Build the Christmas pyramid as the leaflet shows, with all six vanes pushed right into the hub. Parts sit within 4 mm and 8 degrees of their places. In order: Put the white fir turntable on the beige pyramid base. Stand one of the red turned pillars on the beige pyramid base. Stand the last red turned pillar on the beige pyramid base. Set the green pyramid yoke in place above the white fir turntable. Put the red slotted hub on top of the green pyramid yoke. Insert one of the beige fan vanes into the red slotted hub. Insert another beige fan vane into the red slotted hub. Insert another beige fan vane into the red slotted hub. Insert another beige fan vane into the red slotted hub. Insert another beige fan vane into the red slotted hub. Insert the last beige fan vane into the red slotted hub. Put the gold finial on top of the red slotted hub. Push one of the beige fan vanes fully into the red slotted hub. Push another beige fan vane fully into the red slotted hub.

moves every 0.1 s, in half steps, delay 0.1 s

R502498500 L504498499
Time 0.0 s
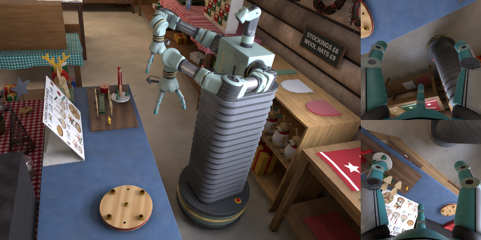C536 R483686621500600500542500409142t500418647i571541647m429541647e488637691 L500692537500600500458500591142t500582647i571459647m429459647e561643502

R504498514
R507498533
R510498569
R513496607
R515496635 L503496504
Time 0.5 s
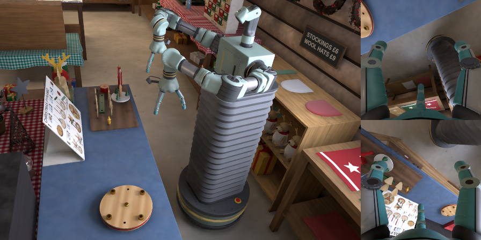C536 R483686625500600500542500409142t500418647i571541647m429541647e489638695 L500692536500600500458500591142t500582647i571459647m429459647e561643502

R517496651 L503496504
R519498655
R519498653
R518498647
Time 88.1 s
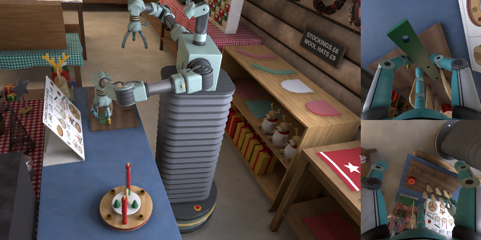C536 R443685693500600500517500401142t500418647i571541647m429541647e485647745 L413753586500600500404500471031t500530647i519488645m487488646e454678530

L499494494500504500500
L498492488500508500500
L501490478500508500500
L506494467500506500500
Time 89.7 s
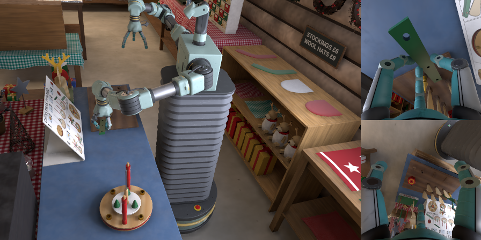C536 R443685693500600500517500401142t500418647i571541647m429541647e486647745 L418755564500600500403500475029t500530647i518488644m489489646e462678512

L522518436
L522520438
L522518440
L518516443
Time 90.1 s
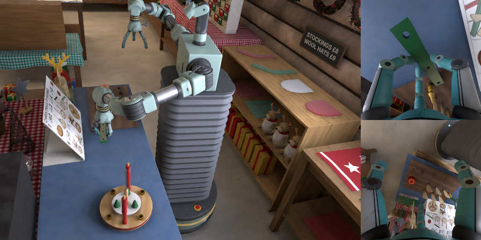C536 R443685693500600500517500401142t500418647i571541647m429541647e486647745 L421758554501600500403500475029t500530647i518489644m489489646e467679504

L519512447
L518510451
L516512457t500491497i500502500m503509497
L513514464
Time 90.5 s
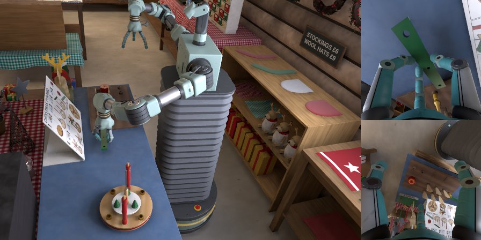C536 R443685693500600500517500401142t500418647i571541647m429541647e486647745 L424761546501600500403500475029t500531647i518489644m489489646e471680499

L511518474
L508518483
L505520491
L503516495
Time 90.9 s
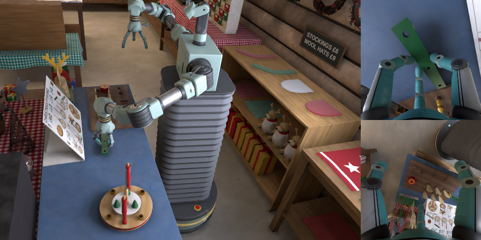C536 R443685693500600500517500401142t500418647i571541647m429541647e486647745 L425764541501600500403501475029t500530647i518488644m489489646e474681496

L502512498
hold
hold
hold
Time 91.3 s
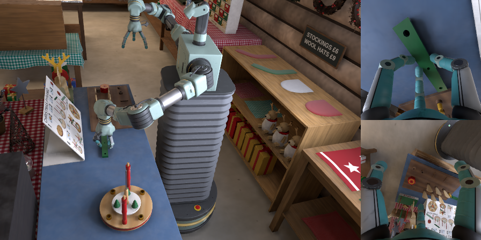C536 R443685693500600500517500401142t500418647i571541647m429541647e486647745 L425766541500600500403500475029t500530647i518488644m489489646e474682496

Li500503499m502510497
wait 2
Lt500496499i500501500m501504499
Lt500499500i500500501m500500501
Lt500501500i501499500m499499500
Lt500503500i503499500m497499500
Lt500504500i504498500m496499500
Lt500509500i509496501m487496500
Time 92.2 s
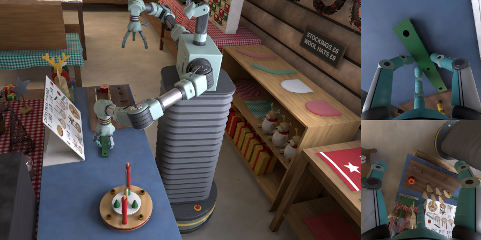C536 R443685693500600500517500401142t500418647i571541647m429541647e485647745 L425766541500600500403500475033t500532647i520487645m488487646e474683496

Lt500511500i509496501m480493500
Lt500510499i508496501m483494500
Lt500507499i505498501m489497500
Lt500498500m495499501
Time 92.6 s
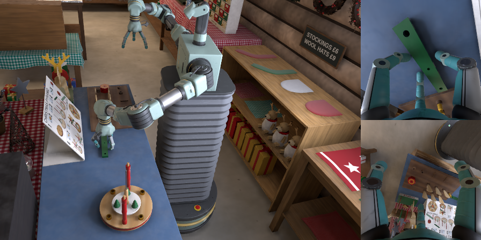C536 R443685693500600500517500401142t500418647i571541647m429541647e485647745 L425767541500600500403500475058t500543646i529483646m471482646e474683496

Li502499501m498500501
hold
L502496502t500496500
L501490506t500499500i498501500m501501500
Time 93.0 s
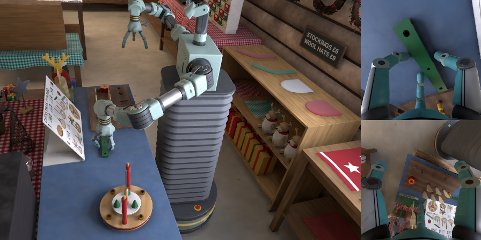C536 R443685693500600500517500401142t500418647i571541647m429541647e486647745 L425766541501600500403500475058t500540646i531482647m469482646e474683496

L498488512500502502500t500496499i494504498m506504498
L495488521t500494499i491505498m509505498
L493494523500504502500t500498500i502499500m498499500
L495502519t500500501
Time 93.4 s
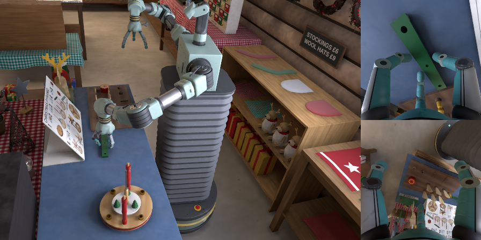C536 R443685693500600500517500401142t500418647i571541647m429541647e486647745 L425765543500600500403500475046t500535646i525486645m475485645e473682497

L498506512
hold
hold
Lm499500501
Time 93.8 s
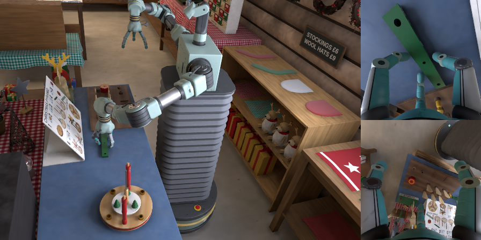C536 R443685693500600500517500401142t500418647i571541647m429541647e486647745 L424766545500600500403500477056t500536647i531482646m469482646e472683499

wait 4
L502500498t500495500i496502500m505503500
hold
Lt500495500m505503500
Lt500495500i496502500m505503500
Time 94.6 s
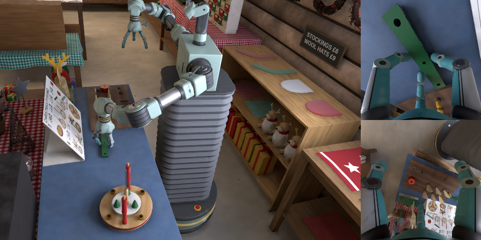C536 R443685693500600500517500401142t500418647i571541647m429541647e486647745 L424766545500600500403500477049t500532647i528484646m472484647e472683499

Lt500495500i497502500m505503500
Lt500495500i497502501m505503500
Lt500501500i496502501m501500500
Lt500501500i496503500
Li495504499
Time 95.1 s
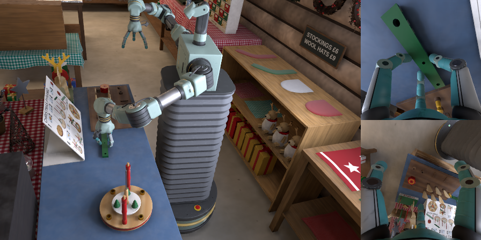C536 R443685693500600500517500401142t500418647i571541647m429541647e485647745 L424766545500600500403500476042t500529647i524485647m475485647e472683499

Li495504499
Li498502500
Lt500495498i497503498m505504498
Lt500491497i493505497m509506497
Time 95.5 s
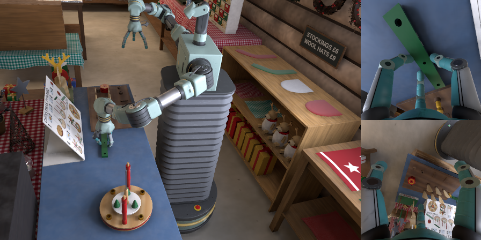C536 R443685693500600500517500401142t500418647i571541647m429541647e485647745 L424766545500600500403500476040t500530647i521487647m475485647e472683499

Lt500491497
Li494505497
Li497505498m502504499
L504496499i499506499m500504499
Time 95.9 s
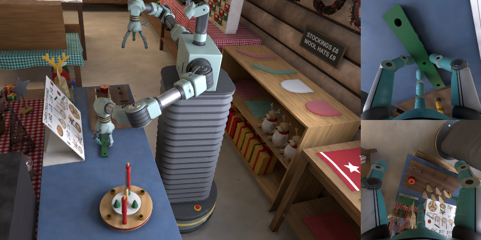C536 R443685693500600500517500401142t500418647i571541647m429541647e485647745 L424766545500600500403500477033t500529646i517487645m481487645e472683499

L504490499m500505499
L502482500
L502474498
L502464498i500507499m500505499
L502454498
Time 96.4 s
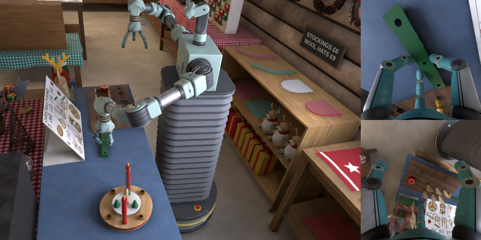C536 R443685693500600500517500401142t500418647i571541647m429541647e486647745 L424765545500600500403500476033t500529647i517488646m481487645e472682499

L502450500
L502452500
L502462500m499505499
hold
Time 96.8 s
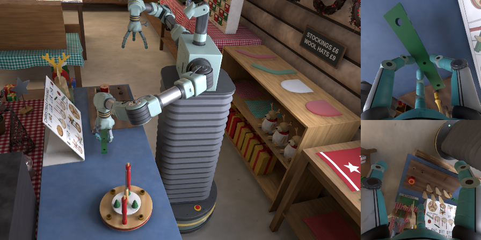C536 R443685693500600500517500401142t500418647i571541647m429541647e486647745 L424758545500600500403500476033t500529647i518488646m481487645e472678498

hold
hold
hold
Li500506499m498506500
hold
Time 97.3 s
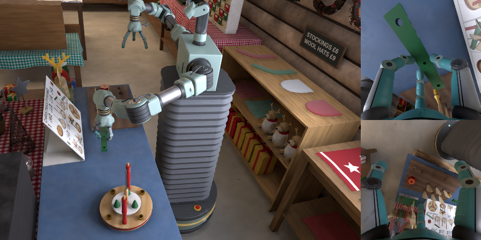C536 R443685693500600500517500401142t500418647i571541647m429541647e486647745 L424756545500600500403500477033t500529647i518488646m481488645e472676497

hold
L507480491
L511460480
L522434455500502500500
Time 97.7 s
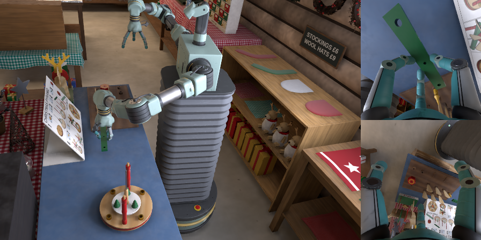C536 R443685693500600500517500401142t500418647i571541647m429541647e486647745 L424755545500600500403500477033t500530647i517488646m480488645e472676497

L535418429500504500500
L544410407i496504497m504503498
L550410396500506500500
L552412392
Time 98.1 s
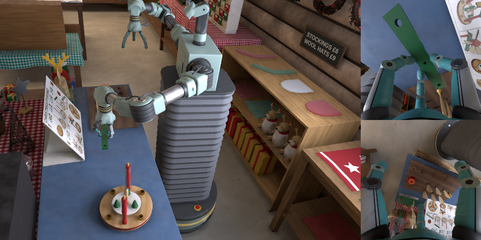C536 R443685693500600500517500401142t500418647i571541647m429541647e486647745 L428744536499600499402499478033t500530647i517488645m480488645e478669489

L553414388500506498500
L553418388500506498500
L553420386498506498500
L555422385498506500500
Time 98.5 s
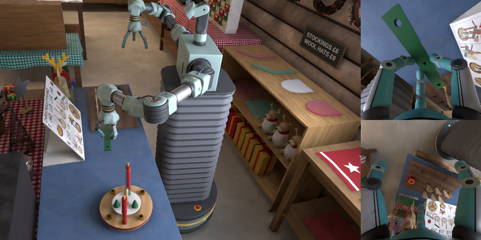C536 R443685693500600500517500401142t500418647i571541647m429541647e486647745 L435731519500600499402500481032t500529647i516488645m481488645e492660478

L555424383498506500500
L556428381
L556432381500506498500
L556434379
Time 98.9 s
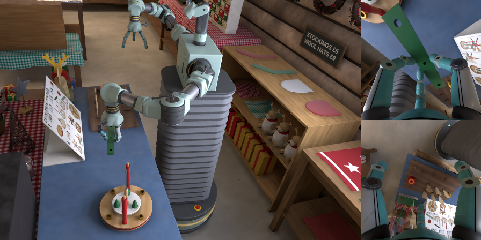C536 R443685693500600500517500401142t500418647i571541647m429541647e485647745 L443720501499600499401499484032t500529647i516488645m481488645e507655471

L558436379498506498500
L558440377
L558442377498506500500
L560446377498506500500
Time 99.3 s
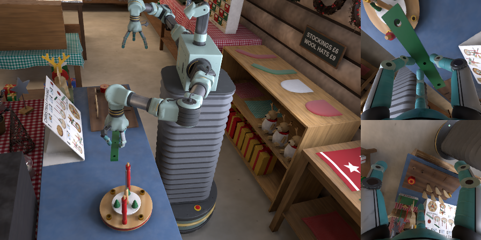C536 R443685693500600500517500401142t500418647i571541647m429541647e485647745 L452710482500600498401500487032t500529647i516488645m481488645e521652467

L560450375498506500500
L560456377498506498500
L558464379498506498500
L555480387
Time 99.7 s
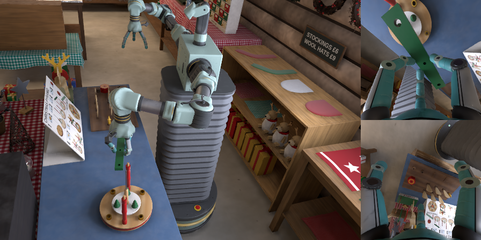C536 R443685693500600500517500401142t500418647i571541647m429541647e485647745 L460702462499600498401499490032t500529647i516488645m481488645e531652465

L549496400498504498500
L537514428
L522522457498502500500
L511518480
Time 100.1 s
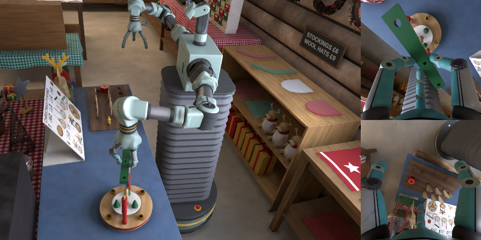C536 R443685693500600500517500401142t500418647i571541647m429541647e485647745 L468701445500600498400500492032t500529647i516488645m481488645e535653465

L505510493
hold
hold
hold
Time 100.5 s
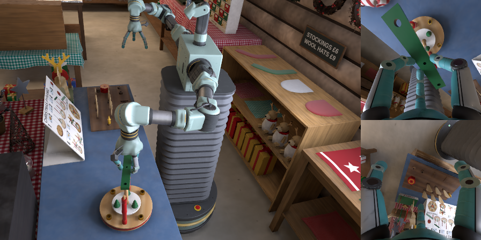C536 R443685693500600500517500401142t500418647i571541647m429541647e485647745 L469703443500600497400500492032t500529647i516488645m481488645e536654465

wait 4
L501496506
hold
hold
hold
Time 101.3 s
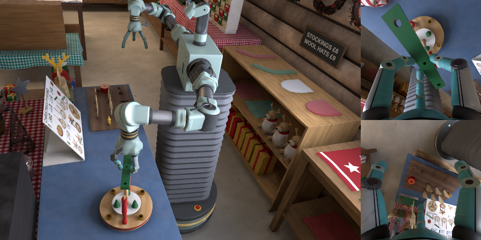C536 R443685693500600500517500401142t500418647i571541647m429541647e485647745 L469703443500600497400500492032t500529647i516488645m481488645e536654465

L502496502
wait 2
L501500504502502502500
L499506506506504503500
L499510508
L499512506
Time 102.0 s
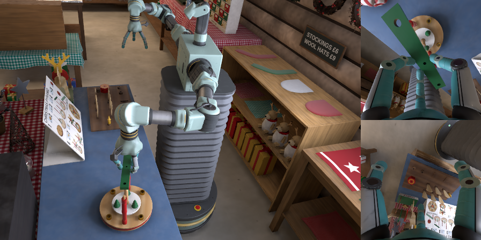C536 R443685693500600500517500401142t500418647i571541647m429541647e485647745 L468704444499600499400499493032t500529647i516488645m481488645e536654465

L501508504502502502500
hold
hold
hold
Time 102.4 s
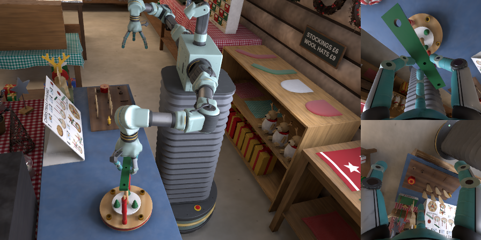C536 R443685693500600500517500401142t500418647i571541647m429541647e485647745 L468706444498600501400498494032t500529647i516488645m481488645e536655465

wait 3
L502500502
L501506504
L501510504
L501512504
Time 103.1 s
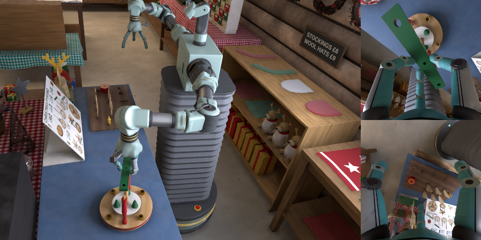C536 R443685693500600500517500401142t500418647i571541647m429541647e485647745 L468707444498600500400498494032t500529647i516488645m481488645e536655465

L502508502
hold
hold
hold
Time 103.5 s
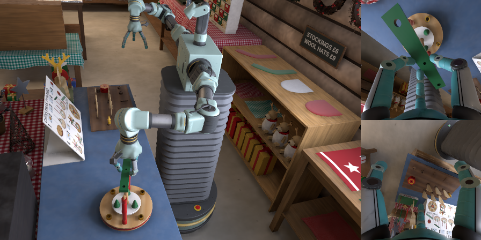C536 R443685693500600500517500401142t500418647i571541647m429541647e485647745 L468708444498600501400498494032t500529647i516488645m481488645e536656465

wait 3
L502506502
L502518502
L502530502
L502534502500498500500
L502532502
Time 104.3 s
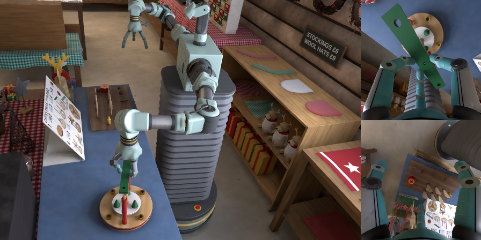C536 R443685693500600500517500401142t500418647i571541647m429541647e485647745 L468711444498600500400498495032t500529647i516488645m481488645e536656465

L503526504
L503518504
hold
hold
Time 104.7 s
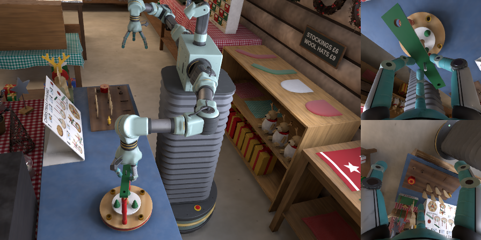C536 R443685693500600500517500401142t500418647i571541647m429541647e485647745 L468716444499600500400499494032t500529647i516488645m481488645e537658464

hold
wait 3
L502502500
L502508500500502500500
L502512500
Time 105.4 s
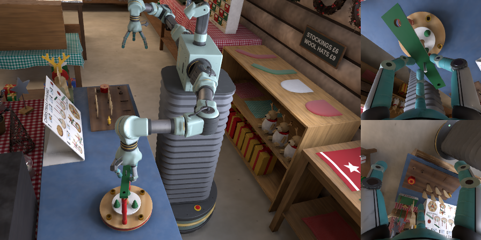C536 R443685693500600500517500401142t500418647i571541647m429541647e485647745 L468717444498600501400498494032t500529647i516488645m481488645e537658464

L502512500
L502508502
hold
hold
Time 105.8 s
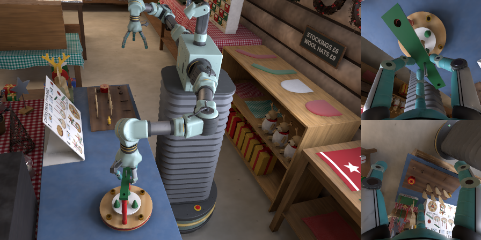C536 R443685693500600500517500401142t500418647i571541647m429541647e485647745 L468719444499600501400499495032t500529647i516488644m481488645e536658464

hold
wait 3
L502504502
L502512502
L502516502
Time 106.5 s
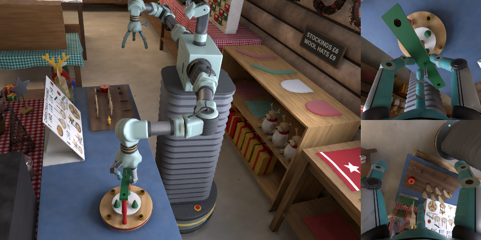C536 R443685693500600500517500401142t500418647i571541647m429541647e485647745 L468720444499600501400499495032t500529647i516488644m481488645e536658464

L502514502
hold
hold
hold
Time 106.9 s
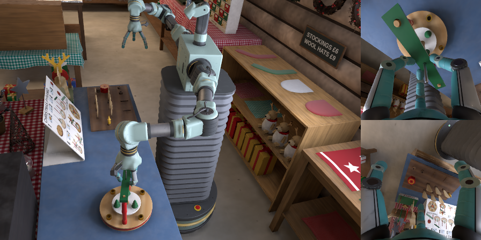C536 R443685693500600500517500401142t500418647i571541647m429541647e485647745 L468722444499600501400499495032t500529647i516488644m481488645e536659464

hold
hold
L502498500
hold
hold
L502498502
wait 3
Lt500494498i499504499m502503499
Lt500498500i500501500m501501500
Lt500501500i501500500m499500500
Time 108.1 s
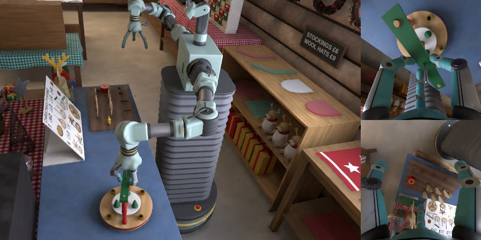C536 R443685693500600500517500401142t500418647i571541647m429541647e485647745 L468722444498600501400498495032t500529647i516488645m482487645e536659464

Lt500502500i502499500m498499500
Lt500503500i503499500m497498500
Lt500504500i504498500m496498500
Lt500506500i510496501m491496501
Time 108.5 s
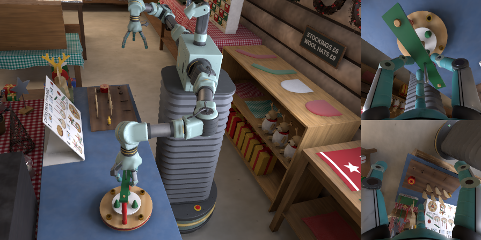C536 R443685693500600500517500401142t500418647i571541647m429541647e485647745 L468722444499600501400499495037t500532647i518486645m480486645e536659464

Lt500503499i510496501m491497501
Li509497501
Lt500499500m496499501
L502494502i503499501
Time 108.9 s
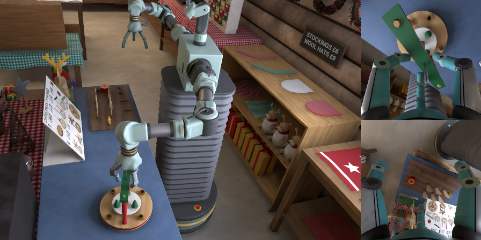C536 R443685693500600500517500401142t500418647i571541647m429541647e485647745 L468722444499600501400499495053t500536646i528483646m471483646e536659464

L502484502i502500501
L502472502
L502456502e494480503
L502442502e494480501
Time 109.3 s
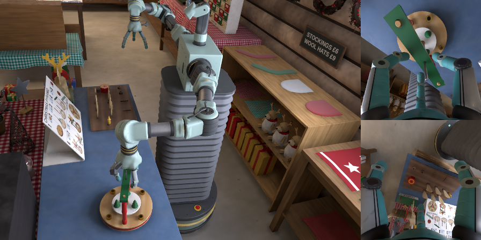C536 R443685693500600500517500401142t500418647i571541647m429541647e485647745 L468720444499600501400499494055t500536647i531482647m470482647e536659464

L502428502
L504420501
L504428501
L504444501
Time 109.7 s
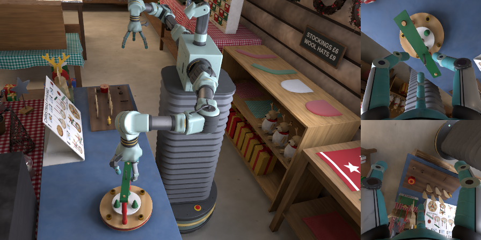C536 R443685693500600500517500401142t500418647i571541647m429541647e485647745 L468710444498600501400498495055t500536647i531482647m470482647e537656465

L502466502
hold
hold
hold
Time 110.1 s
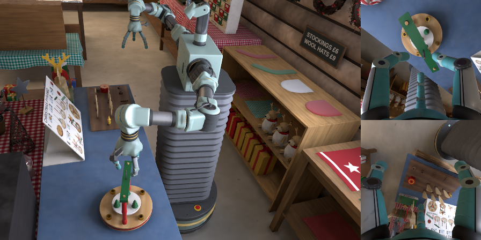C536 R443685693500600500517500401142t500418647i571541647m429541647e485647745 L468705444498600501400498495055t500536647i531482647m470482647e536654465

L502496502
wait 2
R492512497500498500500t500508500i493496500m507496500 L502476502
R477528493500492500500t500512500i490494500m510494500 L503454508
R454556486500484500500t500511500i490495500m510495500 L509426525
R435578481500476500500t500508499i491495499m509495499 L523412547
